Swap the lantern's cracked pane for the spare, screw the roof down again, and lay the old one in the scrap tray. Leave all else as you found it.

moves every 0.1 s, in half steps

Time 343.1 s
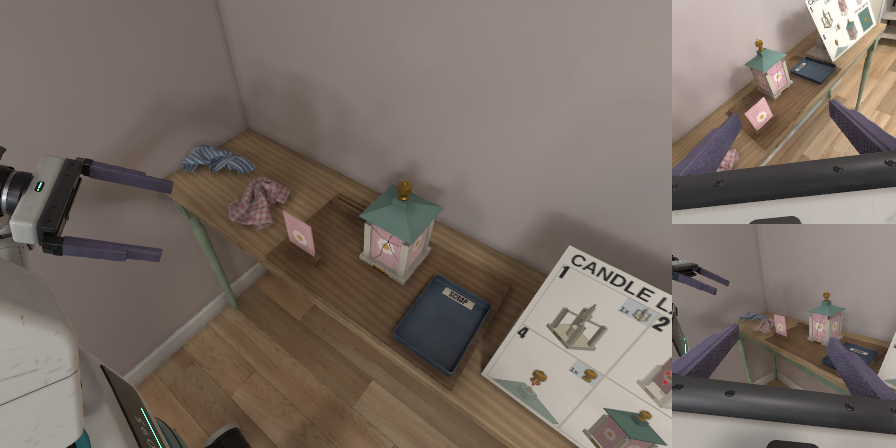C547 R503612255483507598596523515128e498680177 L428601347585550518515511402128e331625362

hold
R500496500 L500496500
R500488500e500488500 L500488500e500488500
R500478500e497478501 L500478500e502480501
R500468500e496468502 L500468500e503470502
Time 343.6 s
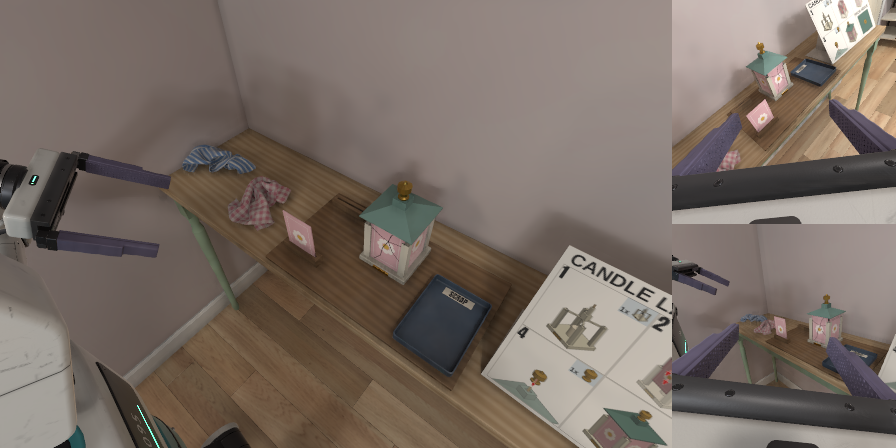C547 R503608255483507598596523515128e498677176 L428597347585550518515511402128e331622362

R500460500e500460500 L500460500e500460500
R500450500e507452497 L500450500e493448496
R500448500e509450496 L500448500e493446496
R500452500e507452497 L500452500e495450497
R500460500e500460500 L500460500e500460500
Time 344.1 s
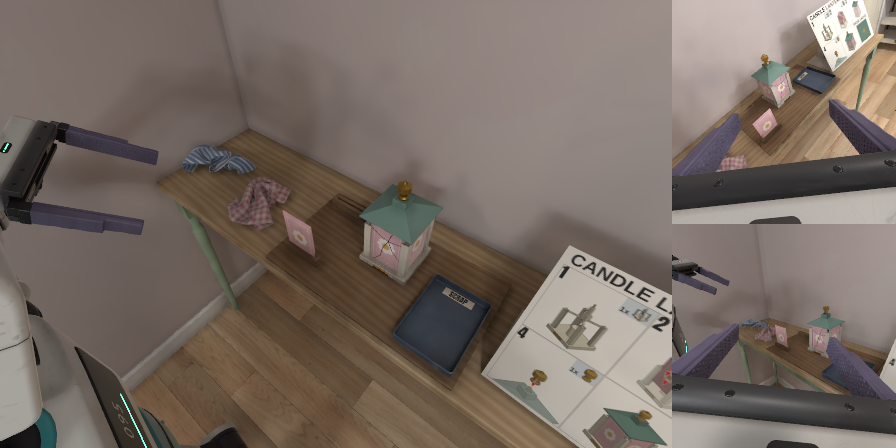C547 R503595255483507598596523515128e500664176 L428584347585550518515511402128e330608361

R500462500e497462501 L500462500e502462501
R500460500e500460500 L500460500e500460500
R500460500e500462500 L500460500e500462500
R500462500e497464501 L500464500e503464502
R500462500e497462501 L500462500e502462501
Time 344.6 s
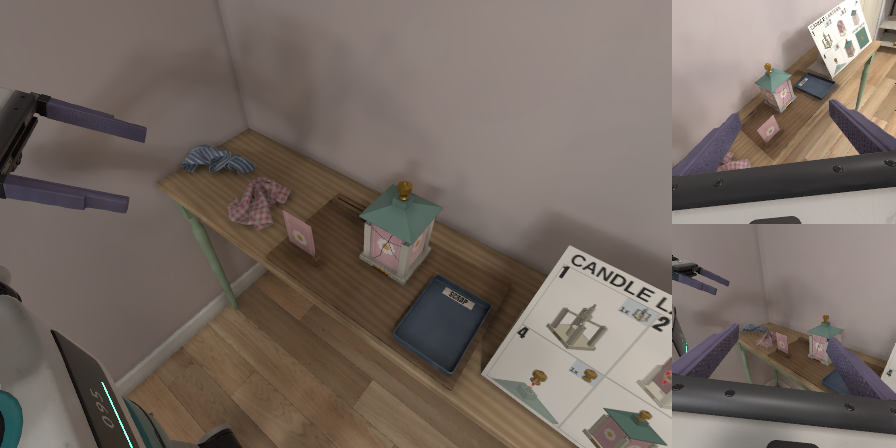C547 R503584255483507598596523515128e499653176 L428573347585550518515511402128e330598361

R500460500e500460500 L500460500e500458500
R500460500e502460501 L500458500e498458499
R500462500e499462502 L500462500e502464501
R500462500e497462501 L500462500e502462501
R500460500e500460500 L500460500e500460500
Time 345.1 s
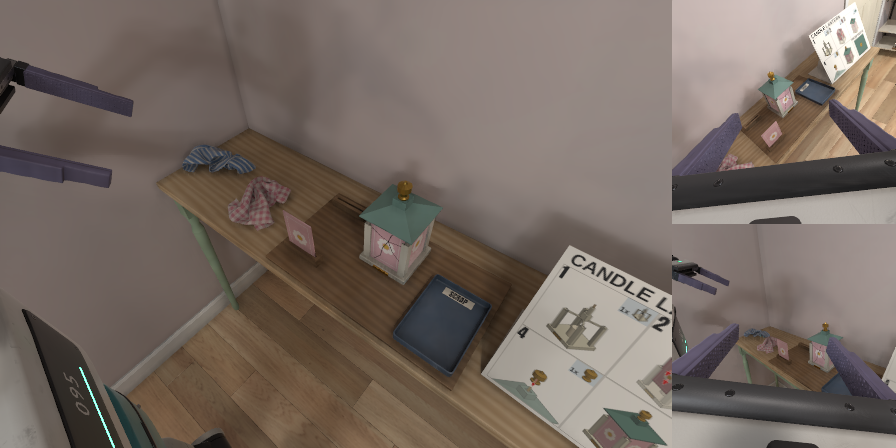C547 R503573255483507598596523515128e499642176 L427562347585550518515511402128e330587361

R500460500e500460500 L500460500e500460500
R500460500e500460500 L500460500e500460500
R500462500e497462501 L500462500e502462501
R500466500e493466503 L500466500e505468503
R500476500e489476507 L500476500e509480508
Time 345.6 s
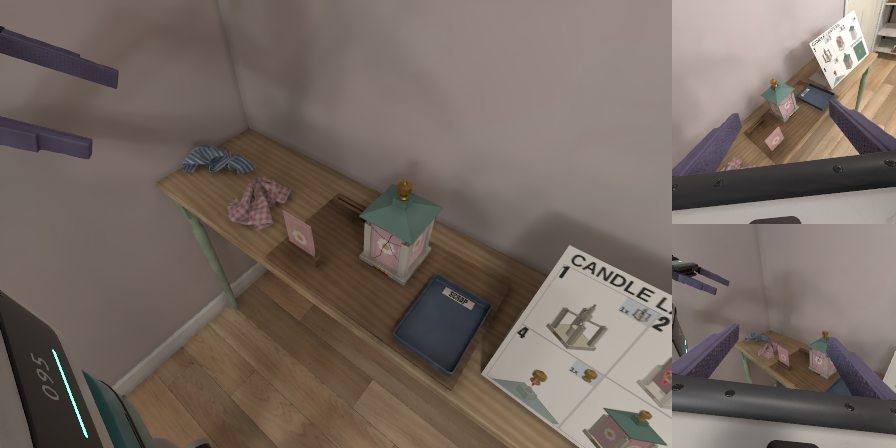C547 R503563255483507598596523515128e499632176 L427552347585550518515511402128e330576361

R500488500e492488505 L500490500e507490504
hold
hold
hold
hold
R500500500 L500498500
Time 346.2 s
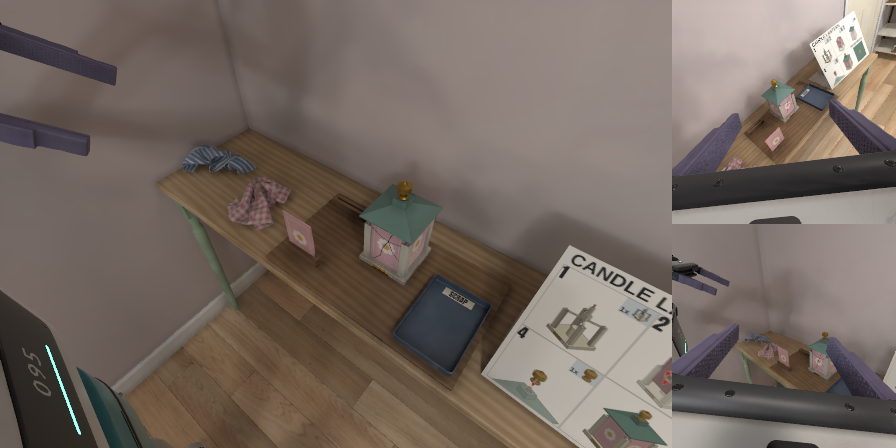C547 R503562255483507598596523515128e498630177 L427552347585550518515511402128e331575362

B505500500
B518500500
B533500500
B545500500
B551500500
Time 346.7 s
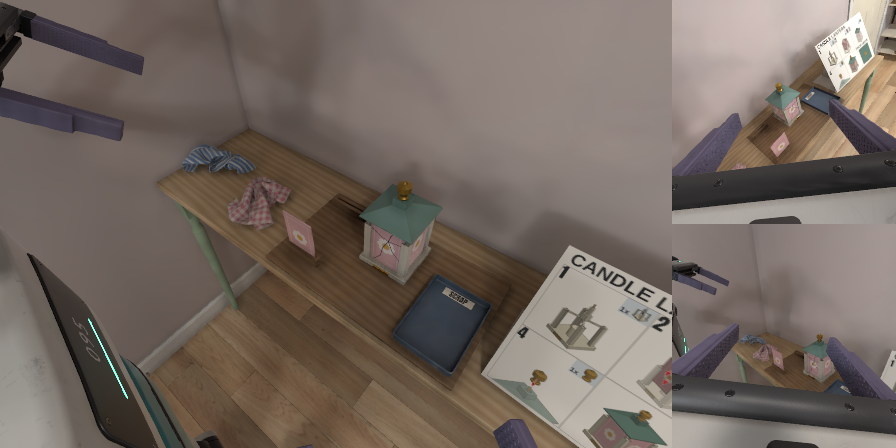C547 R512562264483507598596523515128e507630185 L437551355585550518515511402128e340575371

B549500500
B539500500
B524500500
hold
hold
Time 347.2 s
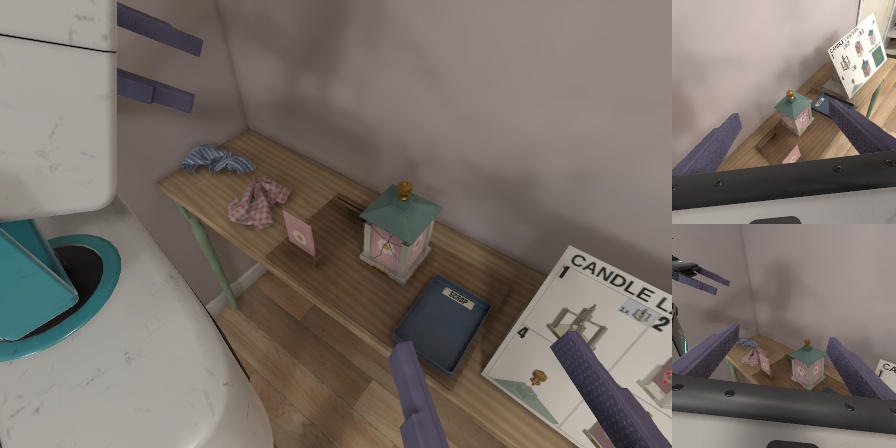C547 R526563277483507598596523515128e520630198 L450552368585550518515510402128e353575383

hold
hold
hold
hold
hold
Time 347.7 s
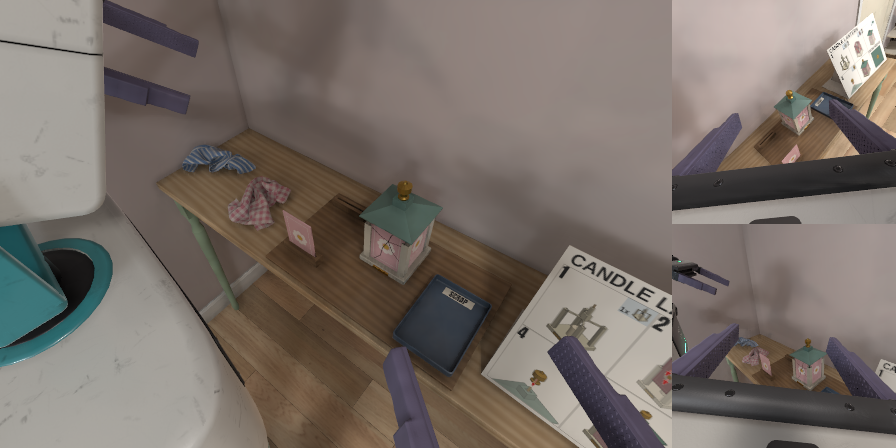C547 R525562276483507598596523515128e519630197 L449551367585550518515511402128e353575382

hold
L501500503
L503500507498500499500
L507500511495500497500
L512500515492500497500e511512509
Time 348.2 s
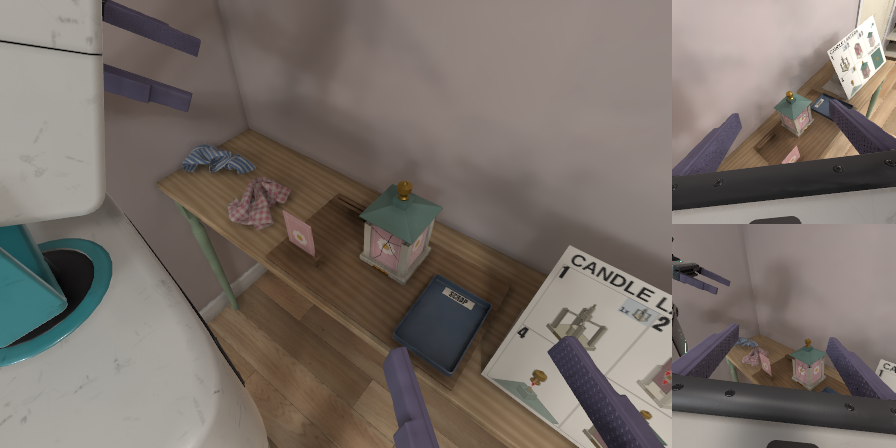C547 R525562276483507598596523515128e519630197 L450551368585549517515509402128e354577383

L516502519492500497500e514510508
L519502526490498496500e520516513
L524506529488498497500e524518515
L530508531488500497500e530518516
L536512534488500497500e530524516
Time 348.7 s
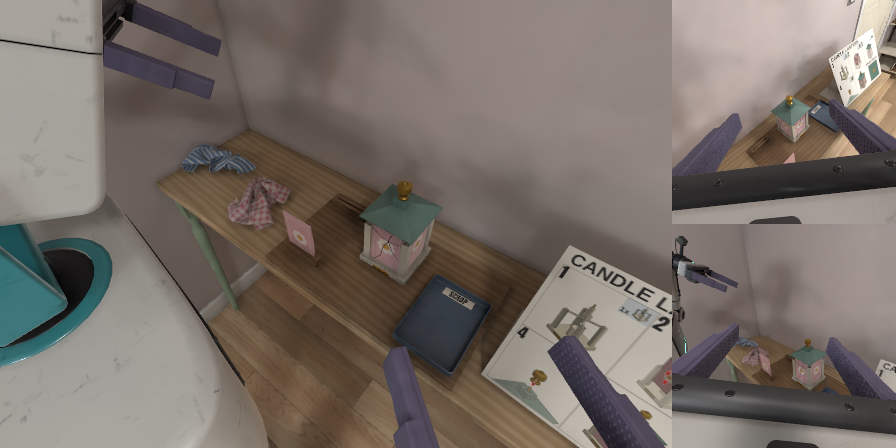C547 R525562276483507598596523515128e519630197 L456553375586549512515498401128e359581387

L543518534487500499500e538524519
L550522533486500500500e546520521
L557526530487502502500e548520521
L564532526489502503500e549518519
L571538523491502506500e556514520
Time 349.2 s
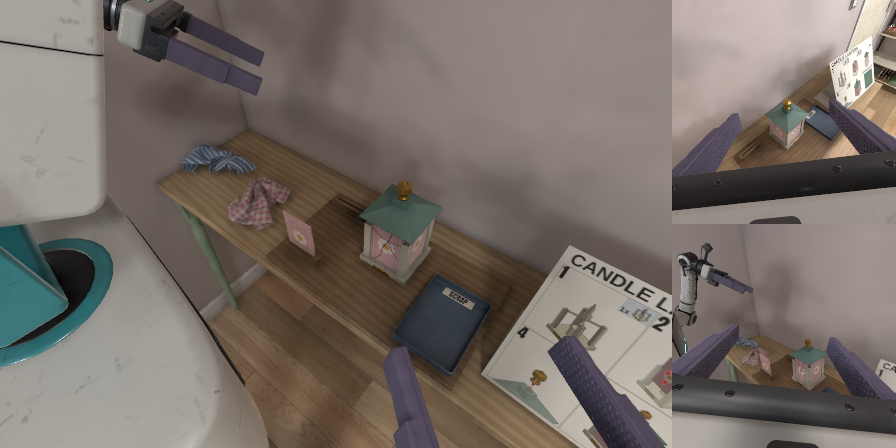C547 R525562276483507598596523515128e520630197 L471559384586551505514486402128e372587392

L575544516492502509500
L579548509495502511500
L583552502500504512500e563502516
L582556497503504514500e563496513
L580558493507504516500e564492511
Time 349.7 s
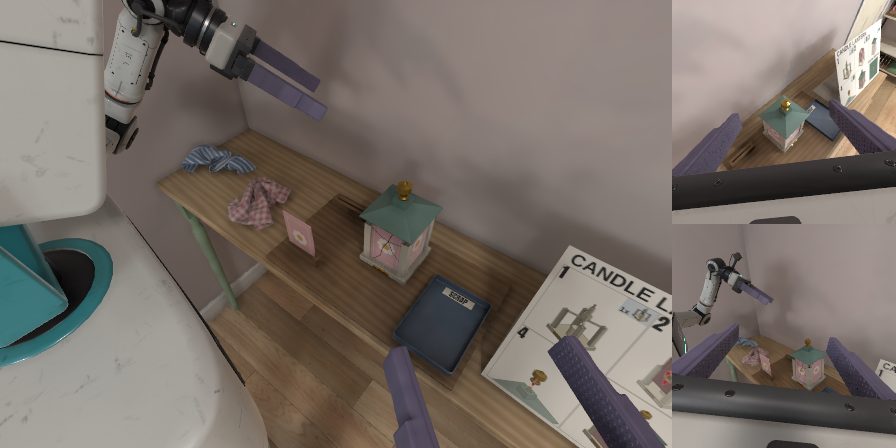C547 R525562276483507598596523515128e520630197 L491572386580560500512484402128e390587397

L577558489509504515500e563488508
L572560486513504517500e560484506
L565560486516504517500e559480504
L560556487518504516500e556480501
L552552488519504514500e553478498
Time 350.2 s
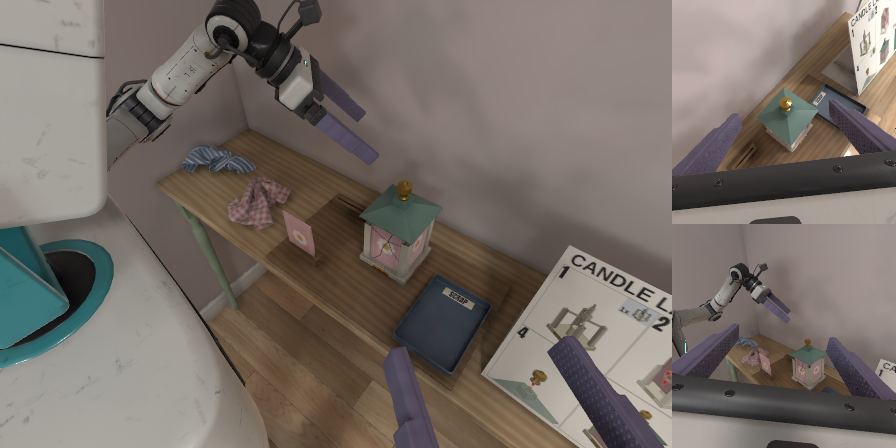C547 R525563276483507598596523515128e520630197 L512590382568573506509499400128e407582398

L546548491522504514500e550476496
L538544495522504514500e543476496
L532540498520504513500e535478496
L526534500518502509500e535480493
L522526502516502508500e526482495
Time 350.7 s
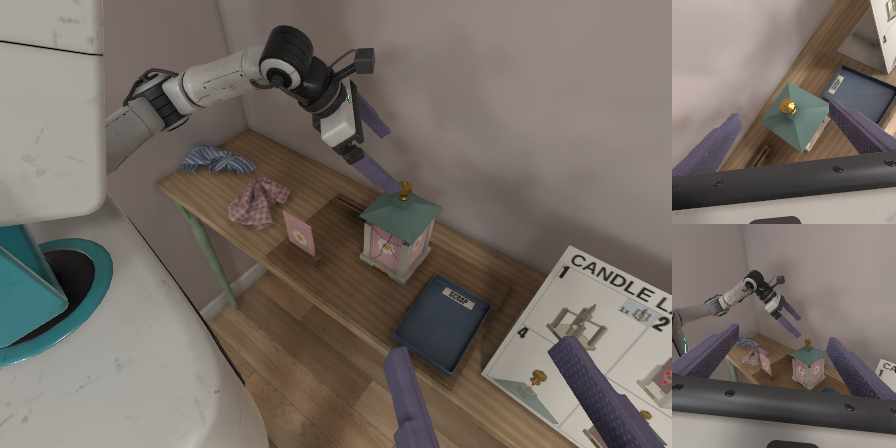C547 R525563276483507598596523515128e520630197 L522602381559579519505520402128e419576397

L517520503515502507500e522482495
L512516503513502506500e517484496
L508510503510502504500
L504506500
L502502501502500501500
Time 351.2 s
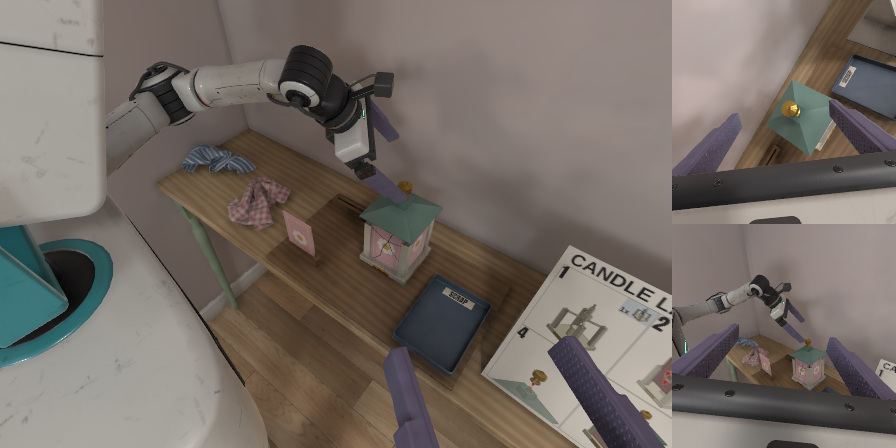C547 R525562276483507598596523515128e520630197 L525605382556579526502530405128e423573396

hold
hold
L503504502499502506492
L505508503496506514477
L508514503494510522500
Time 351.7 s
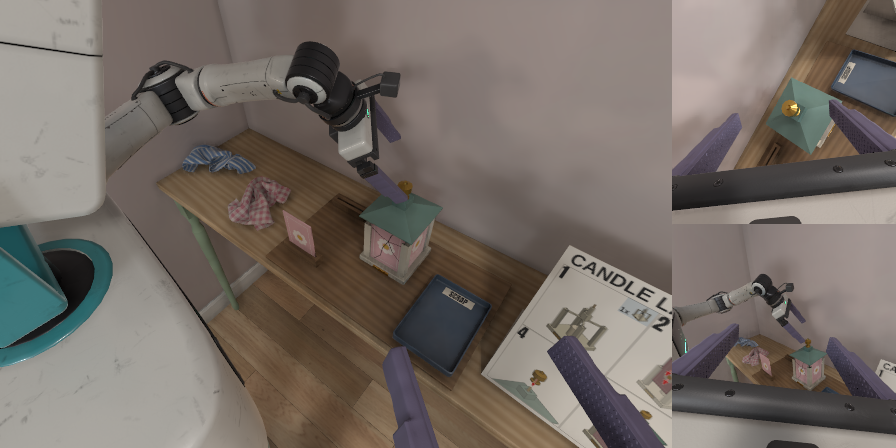C547 R525562276483507598596523515128e520630197 L526606382552582524499529404128e425572395

L511516502490512527462
L511516502491514530500
L510516504490514531485
L510516504490514531500
L508516503491514530485
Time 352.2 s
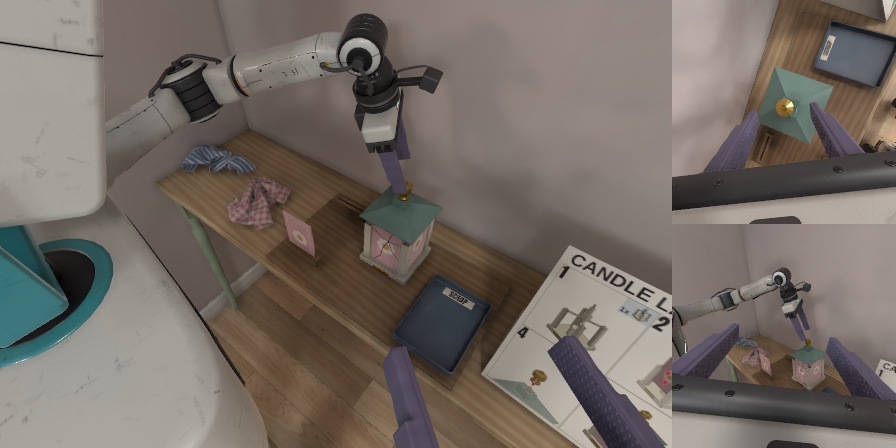C547 R525562276483507598596523515128e520630197 L529611383528595510480517404075e439568389

L507516504493514531500
L509514505493514531487
L509516505492516528500
L507522504492516524500
L504532505496518514500
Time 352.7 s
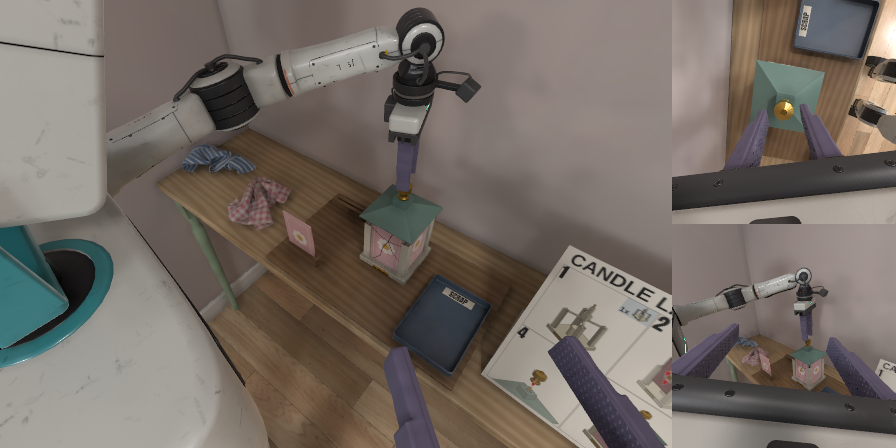C547 R525562276483507598596523515128e520630197 L531616384502600500463500407046e456564375

L501540503501518506497
L500542504502516501500
L500534504501514498500
L501518503501508498500
L500506500
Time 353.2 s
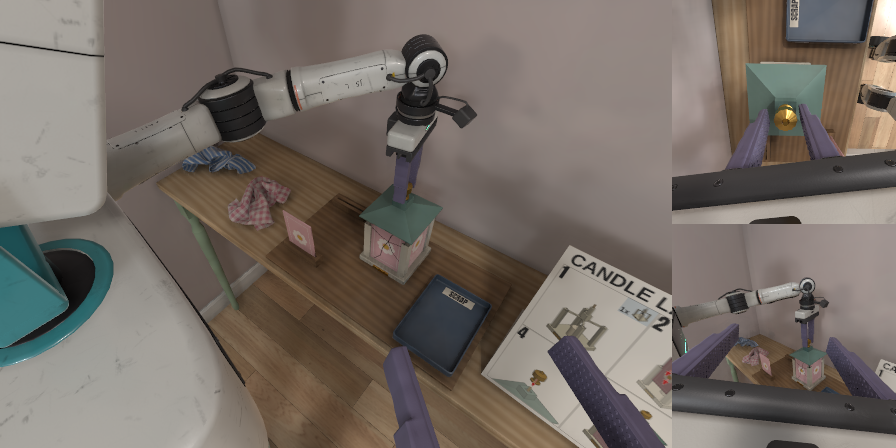C547 R525562276483507598596523515128e520630197 L531625385500600500450500413043e457568374

hold
L500500500500500500479
L500500500
hold
hold
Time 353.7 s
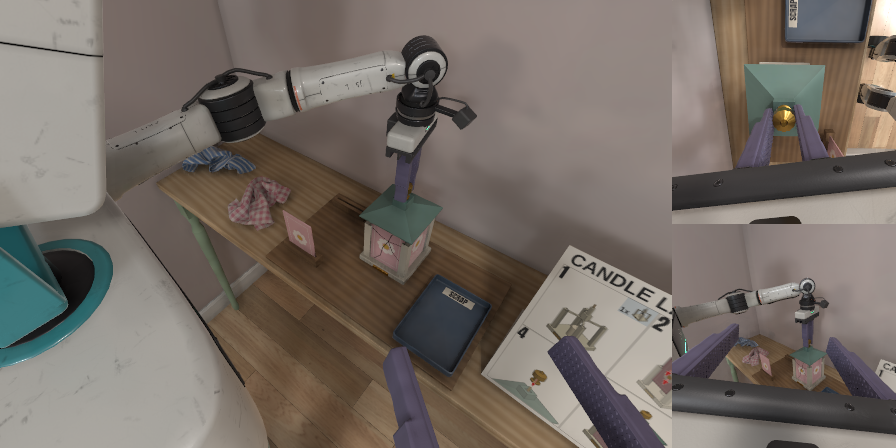C547 R525562276483507598596523515128e520630197 L531625384500600500450500413029e457568374

hold
hold
hold
hold
L501500503500458500500
L501500503500416500500
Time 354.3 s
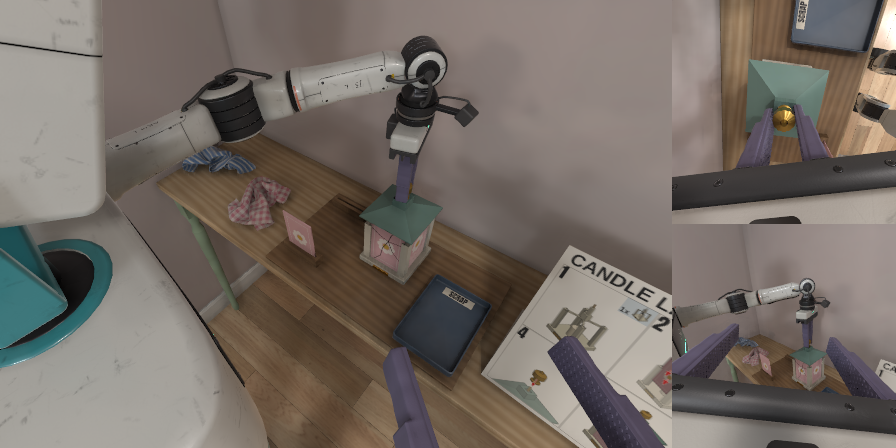C547 R525562276483507598596523515128e520630197 L531625384500600500469500405029e457569375

L501500503500398500500
L502500501500396500500
L502500501500398500500
L502500501500398500500
L502500501500398500500
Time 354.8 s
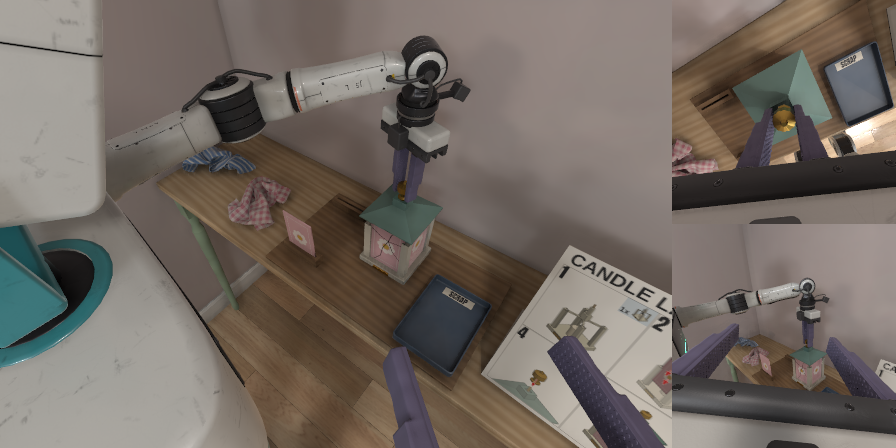C547 R525562276483507598596523515128e520630197 L531625384500600500560500420029e457569374

L502500501500398500500
L502500501500398500500
L502500501500396500500
L502500501500396500500
L502500501500398500500
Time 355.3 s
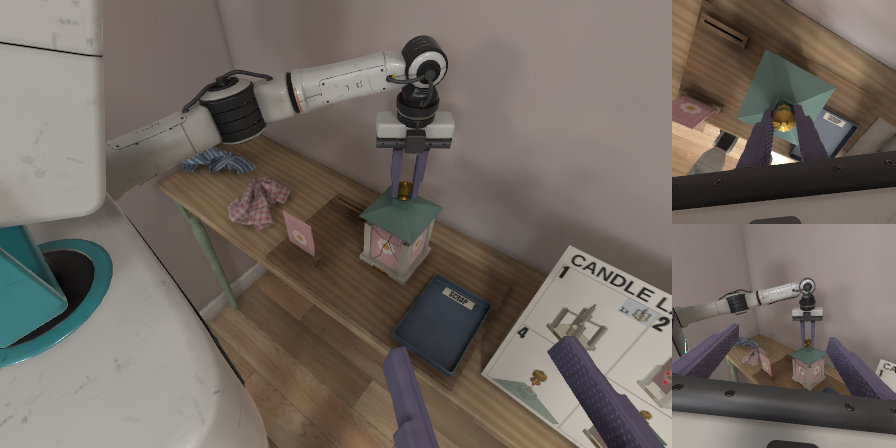C547 R525562276483507598596523515128e520630197 L531625384500600500600500494029e457569374

L502500501500398500500
L502500501500398500500
L502500501500398500500
L502500501500398500500
L502500501500398500500
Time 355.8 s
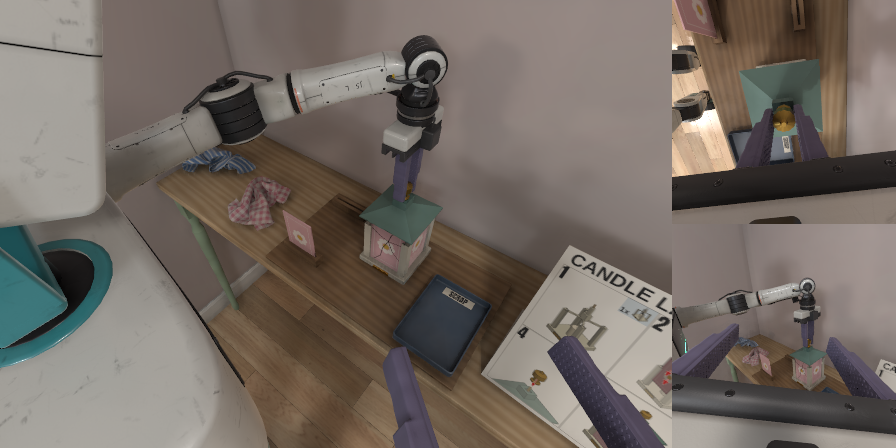C547 R525562276483507598596523515128e520630197 L531625384500600500555500583029e457570374

L502500501500404500514
L502500501500436500512
L502500501500478500500
L502500501500536500500
L502500501500584500500
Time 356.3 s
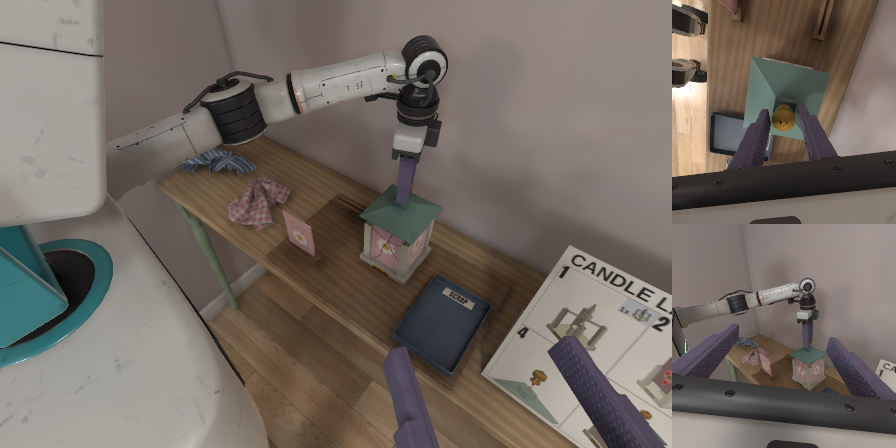C547 R525562276483507598596523515128e520630197 L531625384500600500541500591041e458570374

L502498501500604500500
L500498500500606500500
L500500500500608500500
L499500502500608500500
L499500502500608500500
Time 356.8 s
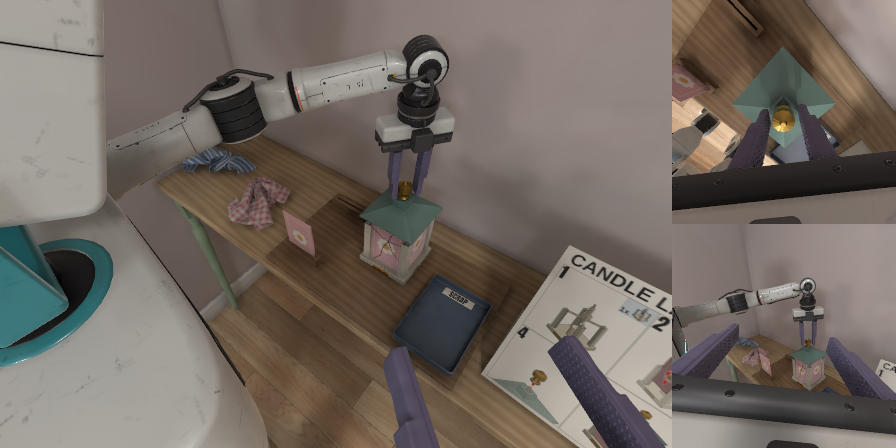C547 R525562276483507598596523515128e520630197 L531625384500600500599500513041e458569374

L500500500500608500500
L501500498500608500500
L501500498498608499500
L500500500498608499500
L501500503501608498500
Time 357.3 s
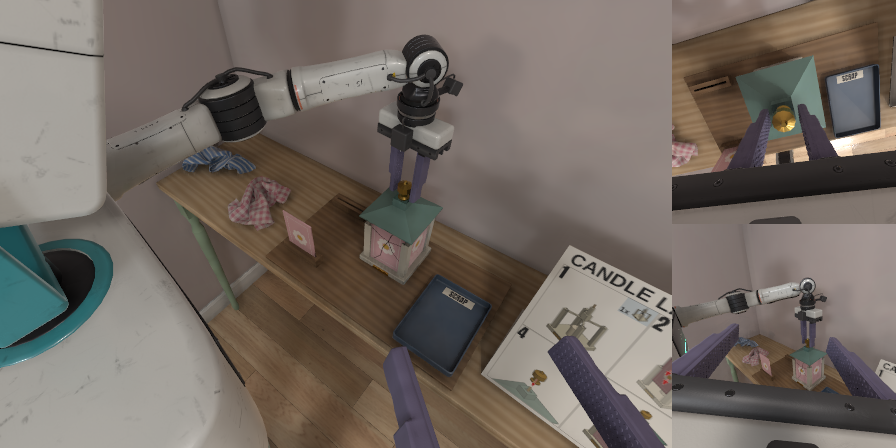C547 R525562276483507598596523515128e520630197 L531625384500600499562499422041e457568374

L499500502501608498500
L500500500500608500500
L501500498500608500500
L501500498500608500500
L500500500500606500500
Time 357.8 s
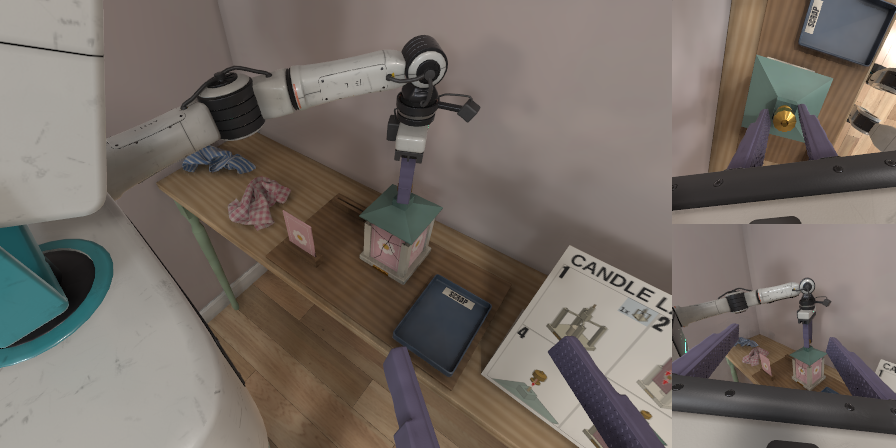C547 R525562276483507598596523515128e520630197 L531625384500600500465500406041e457568375

L500500500500606500500
L500500500500608500500
L500500500500608500500
L500500500500608500500
L500500500500608500500
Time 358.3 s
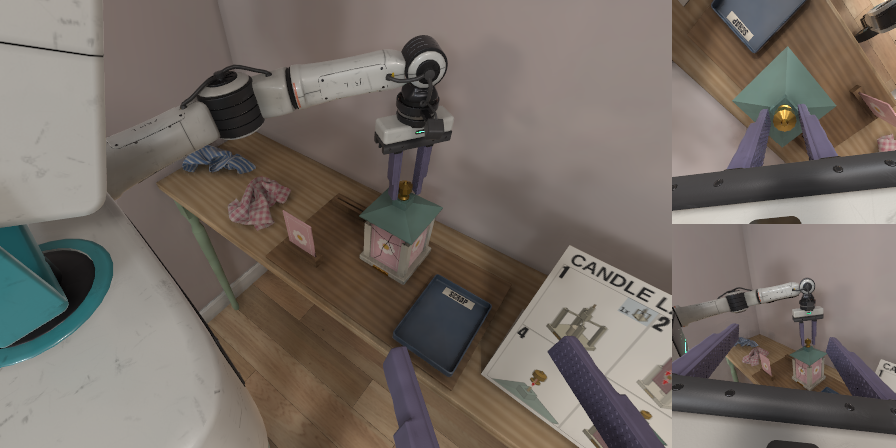C547 R525562276483507598596523515128e520630197 L531625384500600500402500481041e457567375

L500498500500608500500
L500498500500608500500
L500500500500608500500
L500502500500608500500
L500500500502608501500
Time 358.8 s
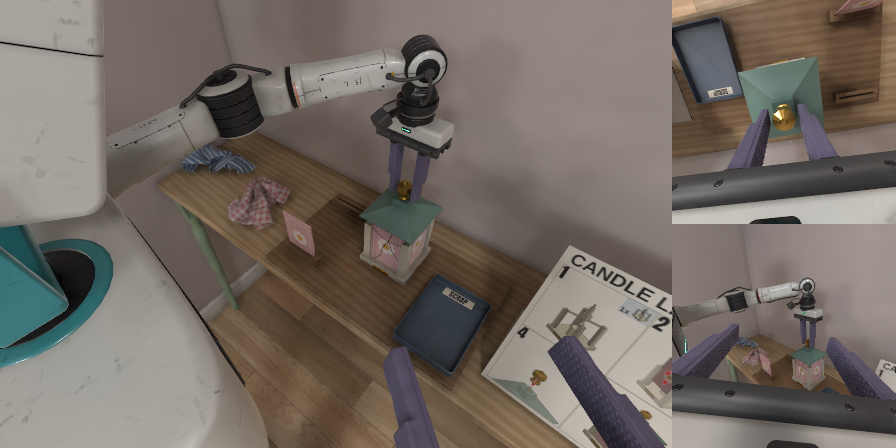C547 R525562276483507598596523515128e520630197 L531625384500600500425500567041e457567375

L500500500502600501482
L500500500500566500500
L500500500500528500500
L500500500500508500500
hold
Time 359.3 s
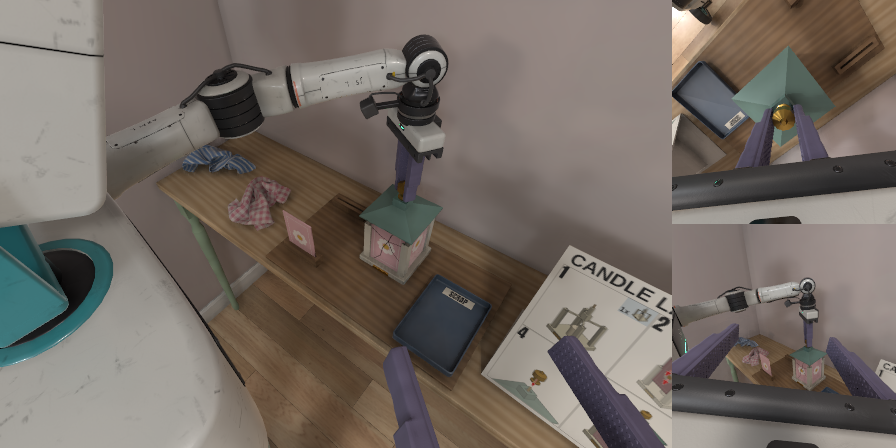C547 R525562276483507598596523515128e520630197 L531624384500600500468500595029e457566374

hold
L500500500500500500494
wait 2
L500500500500454500500
L500500500500408500500
L500500500500392500500
L500500500500392500500e503510499
